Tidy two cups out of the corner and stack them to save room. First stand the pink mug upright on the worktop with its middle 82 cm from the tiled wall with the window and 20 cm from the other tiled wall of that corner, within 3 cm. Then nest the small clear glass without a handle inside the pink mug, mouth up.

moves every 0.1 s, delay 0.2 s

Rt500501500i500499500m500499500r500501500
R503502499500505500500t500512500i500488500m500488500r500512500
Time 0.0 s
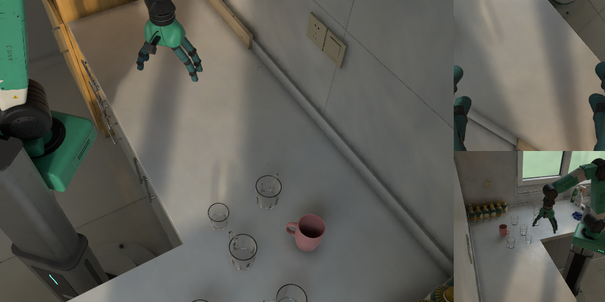C553 R460697467500600500404500528126t518426647i518574647m482574647r482426647e395605441

R507505498501513499500
R514510497501524498500t500510499i500490499m500490499r500510499
R520514496502535497500t500506499i500497499m500497499r500503499
R526517494502544497500t500506500i500496500m500496500r500504500
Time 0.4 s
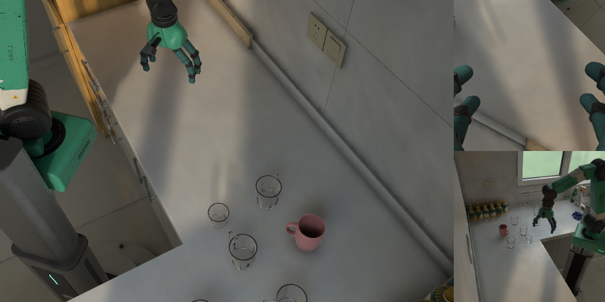C553 R462698466501600501408501539109t518437647i518562647m482562647r482438647e396605441

R529518492503549497500t500500501i500494501m500494501r500506501
R530519490504551497500t500509503i500475501m500475501r500525501
R529520490504551496500t500501500i500498500m500498500r500502500
R528520488505551497500t500509500i500489500m500489500r500511500
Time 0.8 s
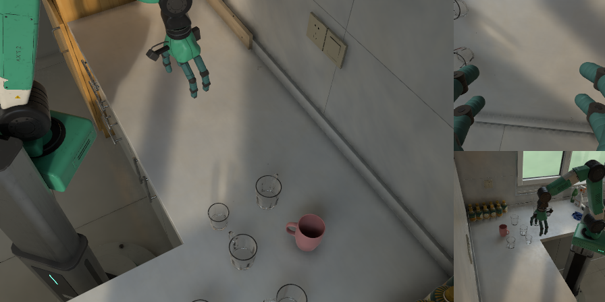C553 R472705464505600502447501585098t518442647i518556647m482556647r482444647e404607443

R529520487505551497500t500497498i500511499m500511499r500489499
R530519484506551497500i500508499m500508499r500492499
R530519483507551496500
R529519483507551496500
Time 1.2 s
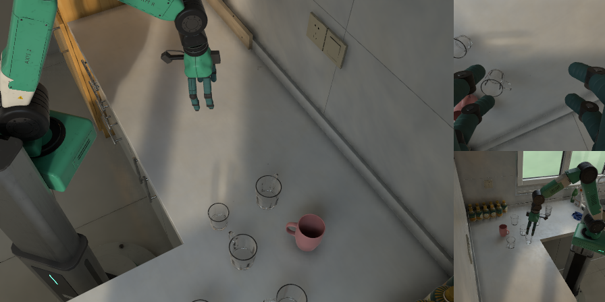C553 R484713459511599503514496599087t518447647i518550648m482550648r482450648e413611443

R529519483508551497500
R529519484508550497500
R528520483509551497500
R527519481510550496500
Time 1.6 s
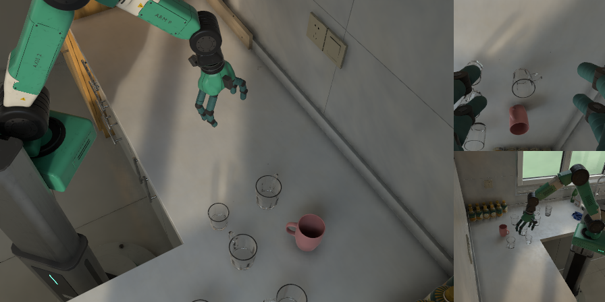C553 R496721453517598503574485565096t518444646i518556647m482556647r482444647e422615441

R528519479510550496500
R528519477511550496500
R527519477511550496500
R526519476512550496500
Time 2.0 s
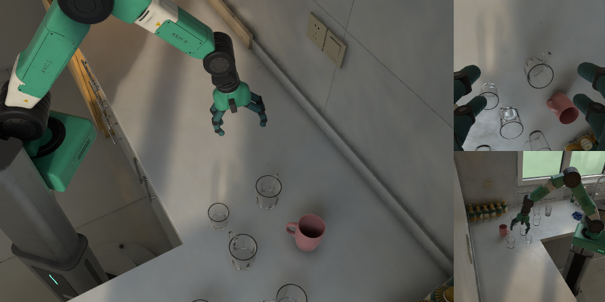C553 R507728445523597502597477500096t518444646i518556647m482556647r482444647e432621439

R526519476513549496500
R526519474514550495500
R525520473514549495500
R525521470514549495500
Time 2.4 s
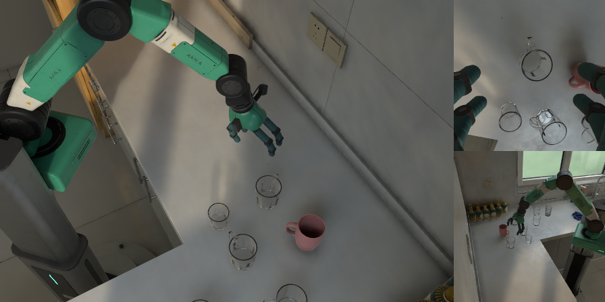C553 R518736435529596501573479435096t518444646i518556647m482556647r482444647e440628434

R528523467514548494500
R529525462512542492500
R530525459510534491500
R530526457506524490500
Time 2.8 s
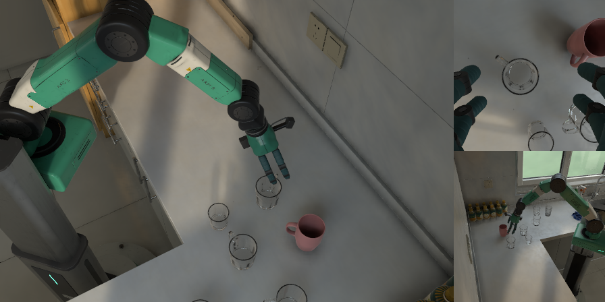C553 R529745423535594498515492401096t518444646i518556647m482556647r482444647e448636429

R529527456503515490500
R525527456500509491500
R521524457498507491500
R517520464498505492500
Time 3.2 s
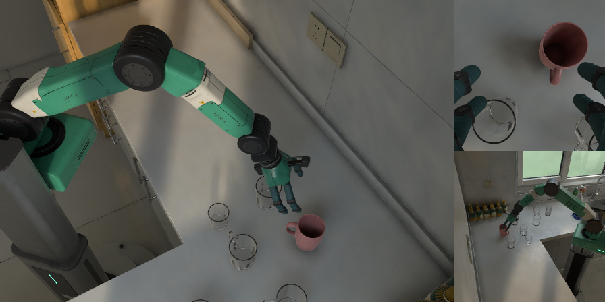C553 R541755406545589493484501401096t518444646i518556647m482556647r482444647e456648420

R512515474498504494500
R507508485
hold
hold
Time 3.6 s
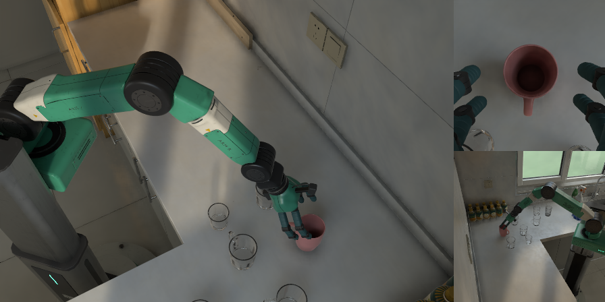C553 R548763392552584488477500403096t518444646i518556647m482556647r482444647e460658413

hold
R500501500
R501502500
R506508501
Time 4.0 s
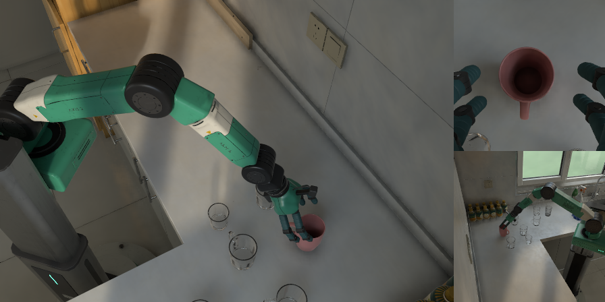C553 R548763392553584487477500403096t518444646i518556647m482556647r482444647e461659412

R510514501t500503500i500498500m500498500r500502500
R510523501t500502500
R507526500t500503500i500499500m500499500r500501500
R504524500t500506501i500493501m500493501r500507501
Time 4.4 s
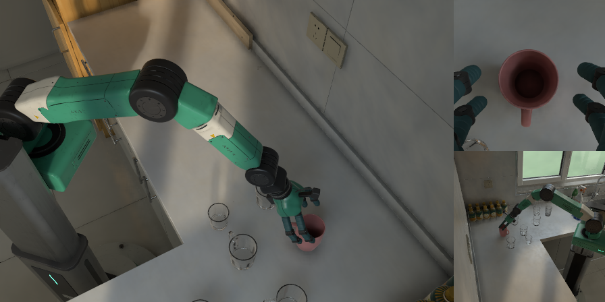C553 R551767392553584487477500403094t518445646i518555647m482555647r482445647e462663413

R504518499t500505500i500494500m500494500r500506500
R503511499t500509500i500489500m500489500r500511500
R501506499t500507500i500489500m500489500r500511500
R500502499t500506500i500489500m500489500r500511500
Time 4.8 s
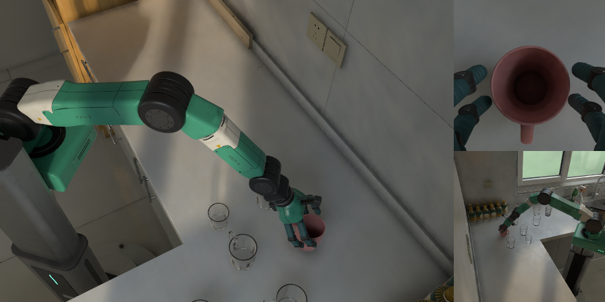C553 R553775392553584487477500403082t518451647i518549647m482549647r482451647e465671412

Rt500505500i500495500m500495500r500505500
Rt500506500i500501500m500495500r500500499
Rt500502500i500494499m500494499r500506499
Rt500508499i500483498m500484498r500516498
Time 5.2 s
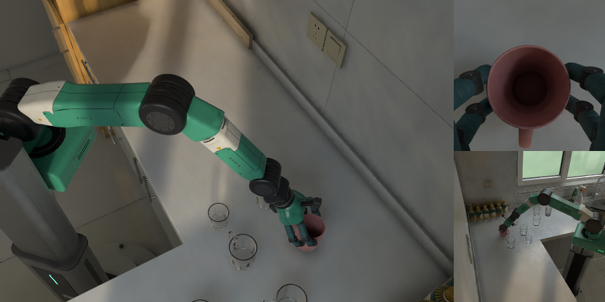C553 R553776392553584487477500403067t518458647i518541647m482540647r482459647e466672412

R499494501500499499500t500514498i500474495m500475495r500524496
R499486502t500516497i500474494m500475494r500526495
R502479512500498500500i500476495
R508478527501495500500
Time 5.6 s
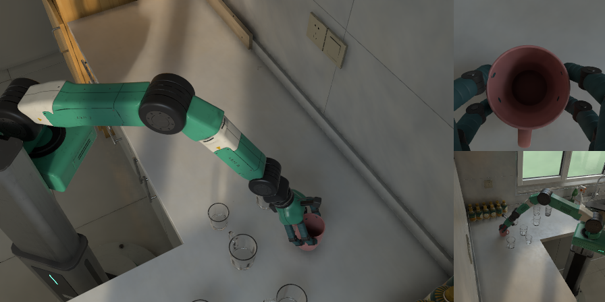C553 R553775392554584488478500403064t519459647i518539647m482538647r482460646e465672412

R514484542500493500500m500477495
R517493551500492500500
R518498555500491500500
R517498557500490500500
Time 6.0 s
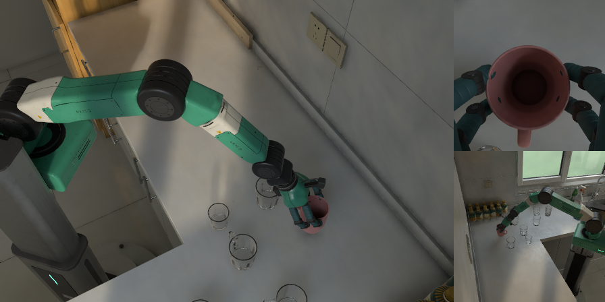C553 R556768404554584491484500401063t519459646i518539646m482538647r482460646e465667417

R512498557500491500500
R507499559500491500500
R502500559501491500500
R496500559501490500500
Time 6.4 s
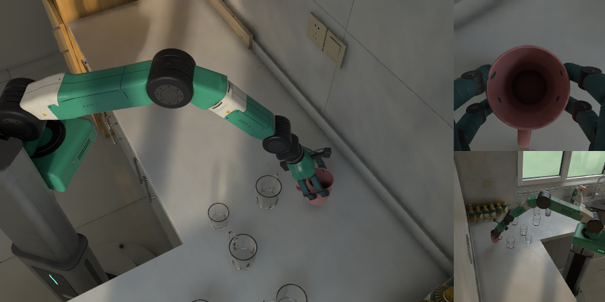C553 R562767426555584498497500400063t519459646i518539646m482538647r482460646e467670428

R488499557500491500500
R481498556500491500500
R474499555500491500500
R470499551500491500500
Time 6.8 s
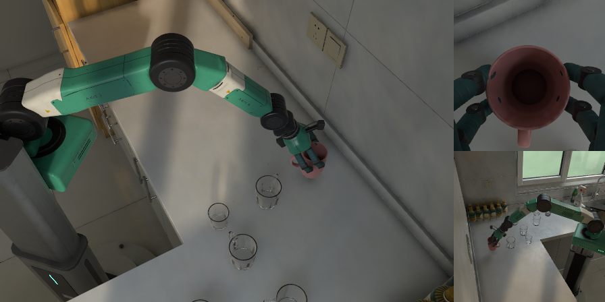C553 R559767450554584505509500400063t519459646i518539646m482538647r482460646e466669440

R466498548500491500500
R463498548501491500500
R468501540500493500500
R477503528500495500500
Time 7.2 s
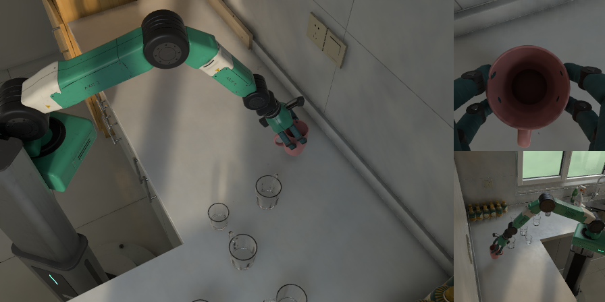C553 R547767470553584512522500402063t519459646i518539646m482538647r482460646e462661450

R485505520500496500500
R487505517501497501500
R486506517501497501500
R489511512501497500500
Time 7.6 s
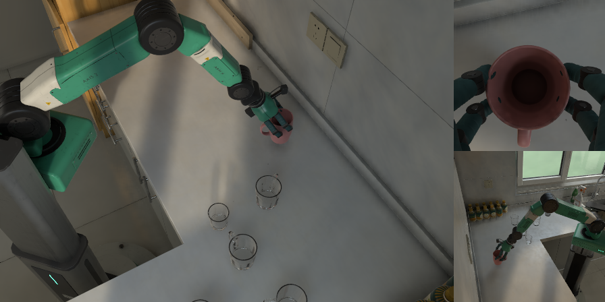C553 R538768481553583515528500404063t519459646i518539646m482538647r482460646e459657457

R492519508
R496520504
R499515502t500514498i500479496m500479496r500523496
R500507500t500506500i500490499m500490499r500510499
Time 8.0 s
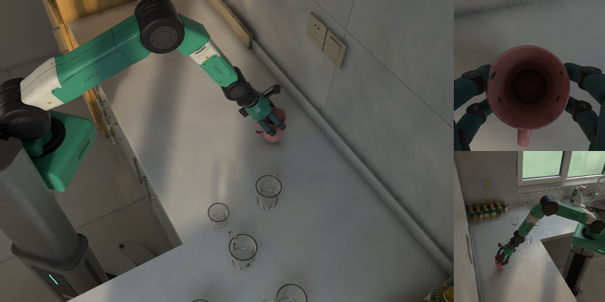C553 R534774486552584518531501405063t519459646i518539646m482538647r482460646e458659461

Rt500499500i500501500m500501500r500499500
Rt500497500i500502500m500502500r500497500
R500501500t500496500i500504500m500504500r500496500
Rt500488500i500513500m500515500r500488500
Rt500484500i500519500m500520500r500484500
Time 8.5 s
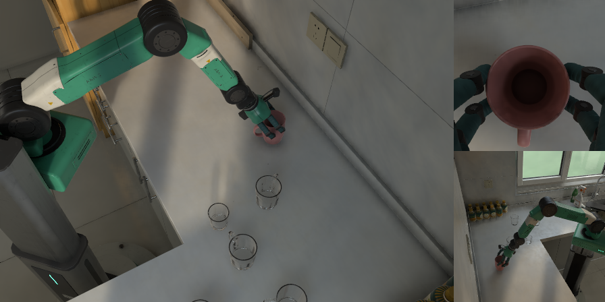C553 R534776486552583518531501405067t519457646i518541647m482539647r482458646e460662461

Rt500489500i500514500m500515500
Rr500494500
Ri500501500m500501500
hold
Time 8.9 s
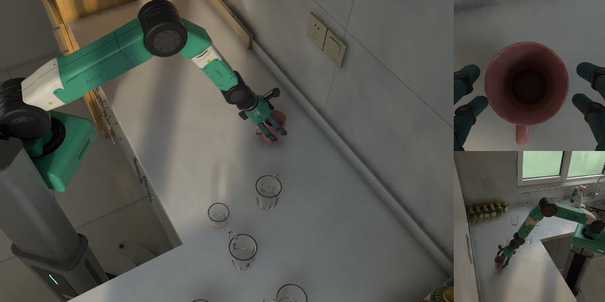C553 R534777486552583518531501405099t519442647i518557647m482557647r482444647e460662461

hold
hold
hold
R498491499499500501500
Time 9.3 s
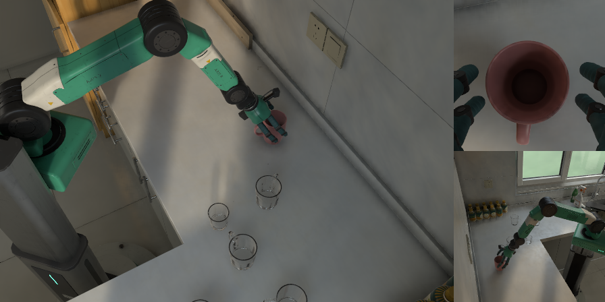C553 R534777486552583518531501405100t519442647i518558647m482558647r482442647e460662461

R495482498
R490468495499500501500
R486462489t499501500m500501500
R485465474500504500500t499505501i500494501m500495501r500506501
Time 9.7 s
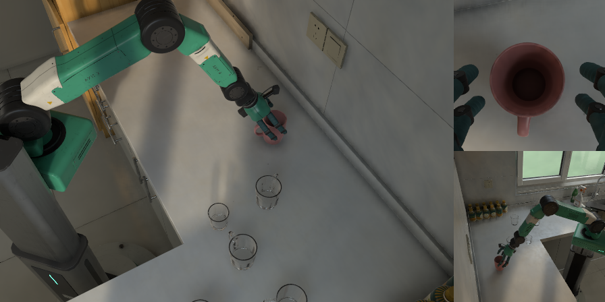C553 R532772485551584517531500405100t519442647i518558647m482558647r482442647e458659461

R485477458500507500500t500502500i500497500m500497500r500502500
R486489448500509501500t500505500i500494500m500494500r500506500
R486495443500509501500t500501499i500500499m500499499r500501499
R484499443500510501500t500503500i500494500m500495500r500506500
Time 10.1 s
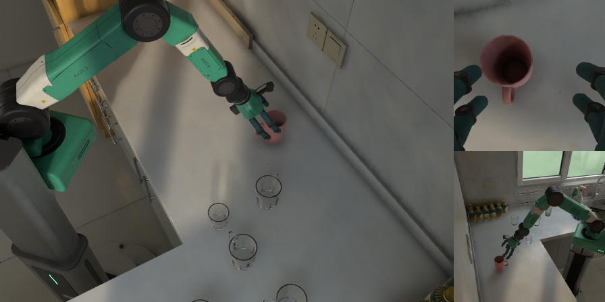C553 R526760474552584514525500403093t518445647i518554647m482555647r482445647e453646455

R482501444499510500500t500500499i500500499m500500499r500500499
R480501447499510500500t500503500i500493500m500493500r500507500
R477501447500510501500t500499500i500501500m500501500r500499500
R474499448500510501500t500500501m500501500
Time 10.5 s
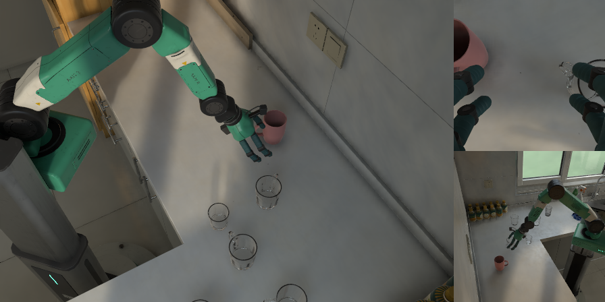C553 R520760451553584507513500401087t518448646i518551647m482552647r482449646e451640444

R471499451500510501500i500501500m500499500r500499500
R468500452499511500500t500502500m500499500
R467501453499511500500m500500499
R465501454500511500500t500506500i500493500m500494500r500507500
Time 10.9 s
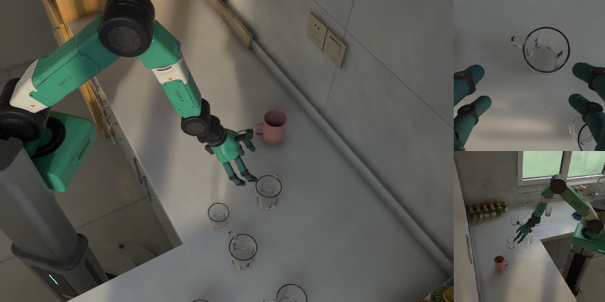C553 R509759430553585500498501400087t518448647i518551647m482550647r482450647e448636433

R464503457500511501500t500503500i500498500m500498500r500502500
R468514463500510502500t500505500i500492500m500492500r500508500
R476524471500508502500t500499500i500501500m500501500r500498500
R488527483500505502500t500499500i500502500r500498500
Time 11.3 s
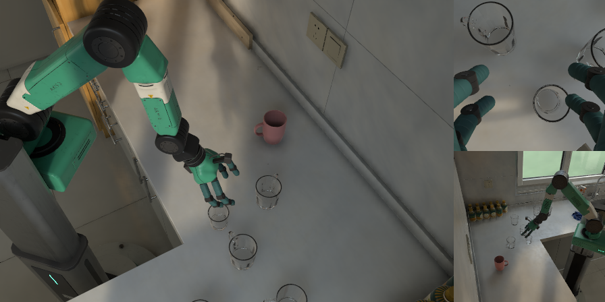C553 R495760412552585492483500401078t518453647i518547647m482547647r482453647e445634422

R496522492
R500512498
R500505500
hold
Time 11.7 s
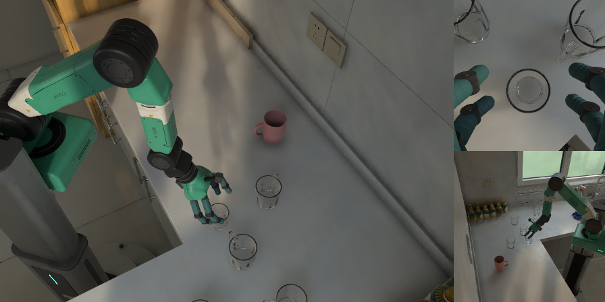C553 R491770406550586489478500403079t518452647i518547647m482548647r482453647e449640415

hold
hold
R505507500t500503500i500496500m500495500r500505500
R509514499t500505500i500492500m500492500r500508500
R508517499t500502500i500497500m500497500r500503500
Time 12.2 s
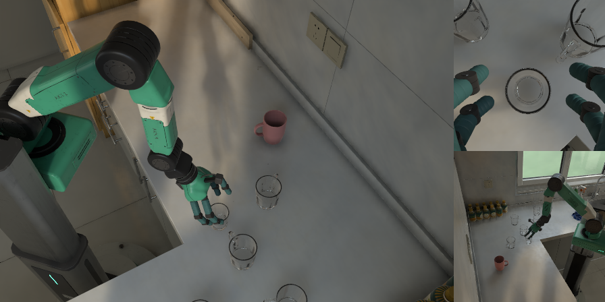C553 R491770406550586489478500403079t518452647i518548647m482548647r482453647e450641415

R504515499t500505500i500493500m500493500r500507500
R501510500t500508500i500491500m500490500r500510500
R501506500t500511500i500489500m500489500r500511500
Rt500506500i500495500m500495500r500499500
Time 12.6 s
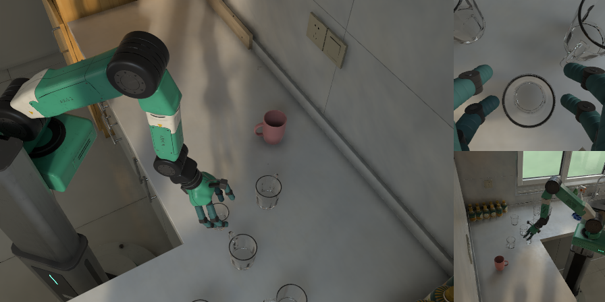C553 R493777406549586489478500403067t518458647i518541647m482540647r482460647e454647414

Rt500505500i500496500m500501500r500498500
R500501500t500502499i500497499m500496499r500505499
Rt500505498i500492498m500490498r500512498
Rt500504499
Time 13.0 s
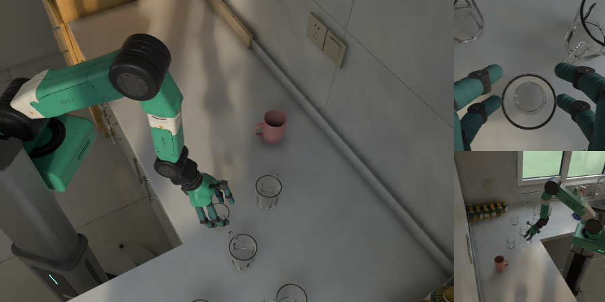C553 R493777405550586489478500403050t518467647i518533647m482537647r482461647e455648414

R500499500i500495499r500510499
R500492500500500499500m500491499
R500482500500499499500
R502467503
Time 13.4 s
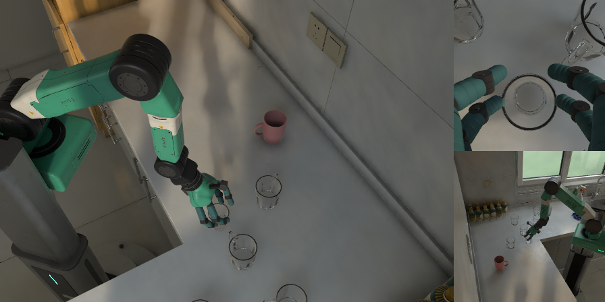C553 R494777406550586489478500403038t518471646i518526645m482536646r482463646e455648414

R507458508500497500500
R516457520500495500500
R524462530500492500500
R527469540500490500500
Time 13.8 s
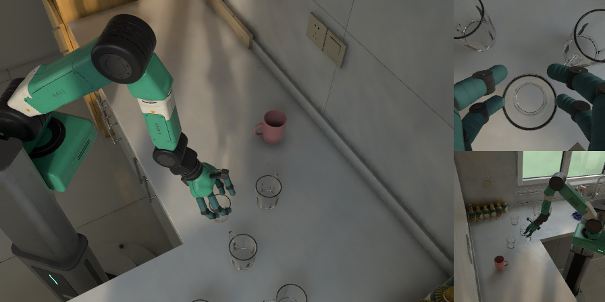C553 R495764408551586490480500402038t518471646i518525645m482536646r482464646e449639417

R528474544500489500500
R527478548500489500500
R527482549500489500500
R527487549500489500500
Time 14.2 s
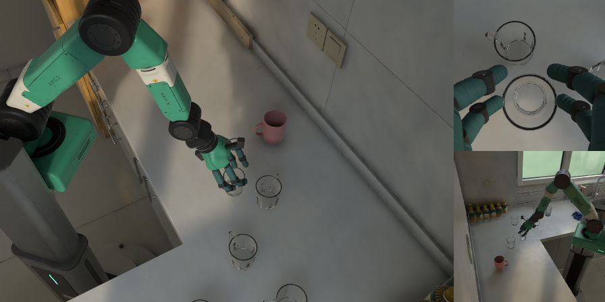C553 R506752424552585497494500400038t518471646i518525645m482536646r482464646e442630427

R528491549500490500500
R527495549500491500500
R527496550500491500500
R527498549500491499500
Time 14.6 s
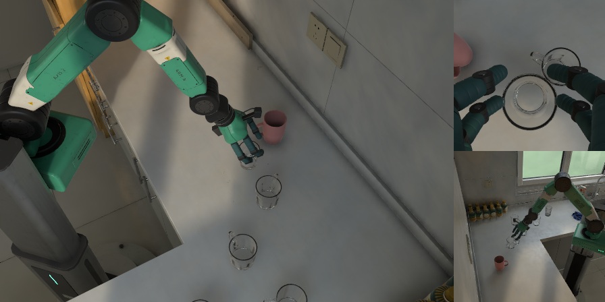C553 R517748443551586504508500400038t518471646i518525645m482536646r482464646e442630437

R528499548501492499500
R528501550501492500500
R527502552500492500500
R524504553500492500500
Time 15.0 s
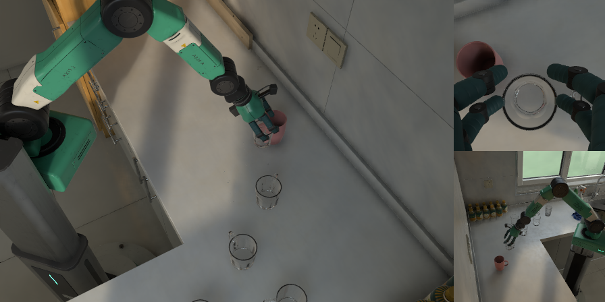C553 R528747463551585510519500402038t518471646i518525645m482536646r482464646e446635446

R520503550500493499500
R514502539501494499500
R509500527501496500500
R505499514500498500500
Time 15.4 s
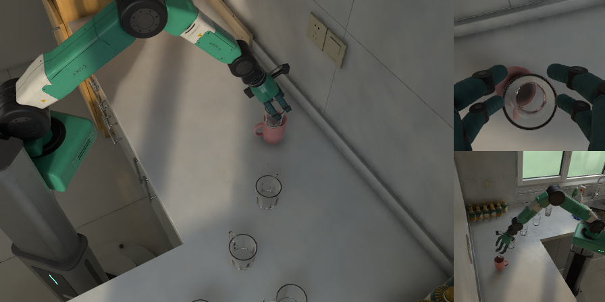C553 R537748483550586515530499404038t518471646i518525645m482536646r482464646e451644456

hold
hold
hold
hold
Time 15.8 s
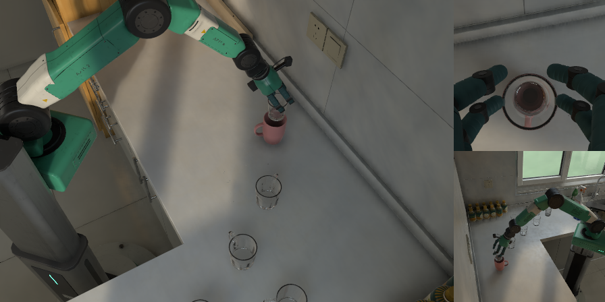C553 R539749489549586516532500405038t518471646i518525645m482536646r482464646e452647459

R500500500
hold
R500499499
hold
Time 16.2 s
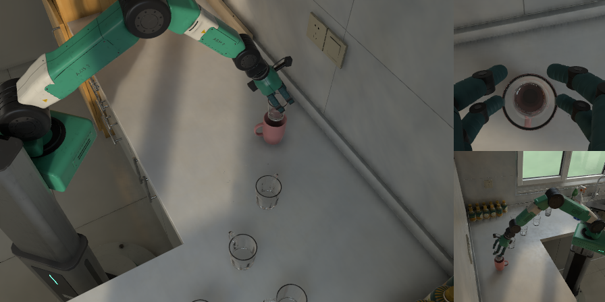C553 R539749488549586516532500405038t518471646i518525645m482536646r482464646e452647459

hold
hold
hold
R500506500501500500500
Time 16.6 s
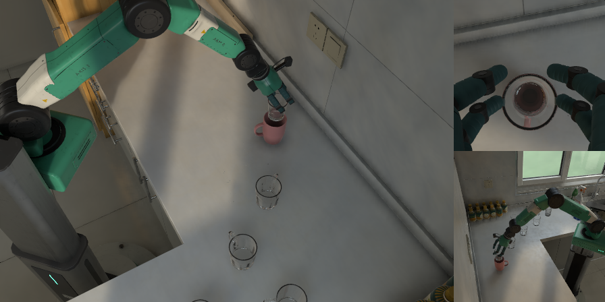C553 R539748488549585516532500405038t518471646i518525645m482536646r482464646e452647459

R500513500
R500520499
R500522499
R499524499
R499523499
